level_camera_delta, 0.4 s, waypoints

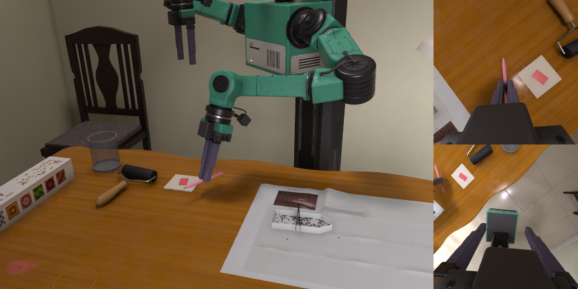R -101 229 1208, 0 100 0, -45 0 89, 80. L -51 462 898, -27 94 -21, -62 0 79, 7. Camera 513, -2 39 92, 100 5 0

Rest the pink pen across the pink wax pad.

R500500500 L467500532500534501497
